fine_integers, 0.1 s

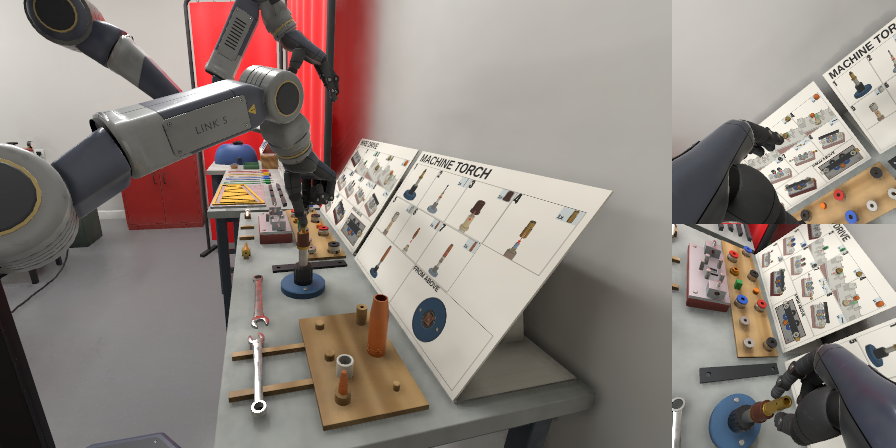R 511 -37 150, 0 0 -100, 62 78 0, 2, tips 7 35 124, 23 59 126, 7 44 70, -10 41 62, -21 41 56. L 559 206 382, 0 0 -100, -100 0 0, 96, tips 15 12 123, 21 -106 124, 4 -106 125, -13 -107 122, -28 -104 102. Base. Camera 432 -605 328, 23 92 -32, 97 -23 4
51084,-3702,14984,-10302,-29666,11,183,714,3467,12421,2296,5891,12587,653,4410,6979,-1014,4073,6188,-2138,4088,5558,55932,20599,38152,22206,-22205,-28,9600,1502,1198,12309,2112,-10565,12424,401,-10619,12530,-1257,-10691,12154,-2817,-10436,10223,0,0,0

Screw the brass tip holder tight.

51098,-3703,14981,-10307,-29665,12,250,419,3472,12421,2647,5942,12591,652,4401,6933,-1023,4072,6147,-2135,4091,5523,55947,20591,38148,22212,-22211,-18,9600,1502,1198,12309,2112,-10565,12424,401,-10619,12530,-1257,-10691,12154,-2817,-10436,10223,-25,-7,0
